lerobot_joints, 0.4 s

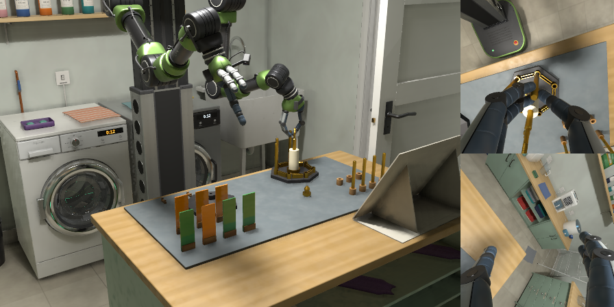R joints 2 51 73 15 -107 23, 845 -225 1294, 80 -4 -59, 53 -42 74, 126, tips 0 -75 146, 12 74 147, -12 74 147. L joints 10 -14 125 -32 -89 -127, 379 326 1014, -2 -3 -100, 37 93 -4, 2, tips 0 9 146, 12 -11 147, -12 -10 147. Torso joints 787. Base. Camera 1845 -883 1573, -80 50 -32, 54 84 -2
{"right_j1.pos": 2.3, "right_j2.pos": 50.7, "right_j3.pos": 73.2, "right_j4.pos": 15.0, "right_j5.pos": -107.1, "right_j6.pos": 23.0, "right_grip.pos": 100, "right_thumb_x.pos": 0.0, "right_thumb_y.pos": -74.9, "right_thumb_z.pos": 145.6, "right_index_x.pos": 11.5, "right_index_y.pos": 73.7, "right_index_z.pos": 146.7, "right_middle_x.pos": -11.5, "right_middle_y.pos": 73.7, "right_middle_z.pos": 146.7, "left_j1.pos": 9.7, "left_j2.pos": -14.2, "left_j3.pos": 124.7, "left_j4.pos": -31.7, "left_j5.pos": -88.7, "left_j6.pos": -127.2, "left_grip.pos": 2, "left_thumb_x.pos": 0.0, "left_thumb_y.pos": 8.7, "left_thumb_z.pos": 145.6, "left_index_x.pos": 11.5, "left_index_y.pos": -10.7, "left_index_z.pos": 147.1, "left_middle_x.pos": -11.5, "left_middle_y.pos": -10.1, "left_middle_z.pos": 147.0, "t1.pos": 787.0, "forward.pos": 0.0, "left.pos": 0.0, "turn_left.pos": 0.0}

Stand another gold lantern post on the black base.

{"right_j1.pos": 2.3, "right_j2.pos": 50.7, "right_j3.pos": 73.2, "right_j4.pos": 15.0, "right_j5.pos": -107.2, "right_j6.pos": 22.9, "right_grip.pos": 100, "right_thumb_x.pos": 0.0, "right_thumb_y.pos": -74.8, "right_thumb_z.pos": 145.6, "right_index_x.pos": 11.5, "right_index_y.pos": 73.6, "right_index_z.pos": 146.8, "right_middle_x.pos": -11.5, "right_middle_y.pos": 73.6, "right_middle_z.pos": 146.8, "left_j1.pos": 9.8, "left_j2.pos": -14.9, "left_j3.pos": 122.0, "left_j4.pos": -31.8, "left_j5.pos": -85.8, "left_j6.pos": -125.6, "left_grip.pos": 0, "left_thumb_x.pos": 0.0, "left_thumb_y.pos": 4.7, "left_thumb_z.pos": 143.8, "left_index_x.pos": 11.5, "left_index_y.pos": -4.4, "left_index_z.pos": 145.0, "left_middle_x.pos": -11.5, "left_middle_y.pos": -10.9, "left_middle_z.pos": 146.9, "t1.pos": 787.0, "forward.pos": -0.1, "left.pos": 0.0, "turn_left.pos": 0.0}
